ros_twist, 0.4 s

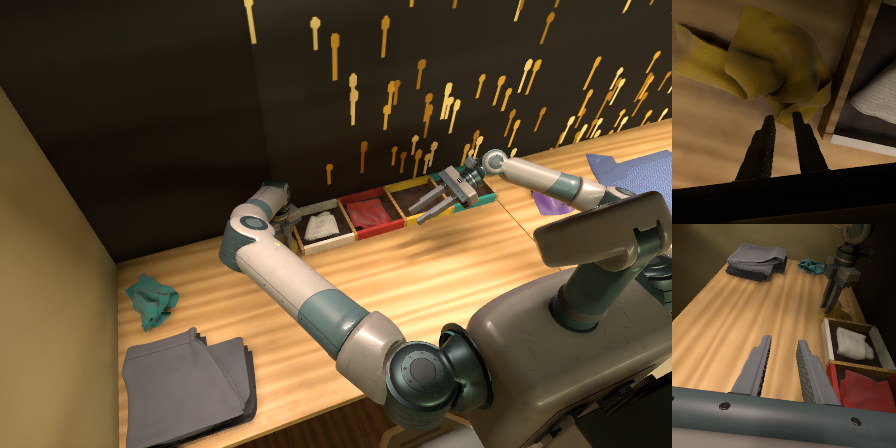R 589 -84 215, 0 88 -47, 100 0 0, 34. L 748 291 37, 0 0 -100, 34 -94 0, 24. Base. Camera -119 447 1097, 63 -25 -73, -37 -93 -1

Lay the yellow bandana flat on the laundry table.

right_twist: {linear: {x: -0.001, y: 0.000, z: 0.000}, angular: {x: 0.00, y: 0.00, z: 0.00}}
right_gripper: {position: 0.034}
left_twist: {linear: {x: 0.002, y: 0.000, z: -0.007}, angular: {x: 0.00, y: 0.00, z: 0.00}}
left_gripper: {position: 0.024}
cmd_vel: {linear: {x: 0.000, y: 0.000}, angular: {z: 0.000}}
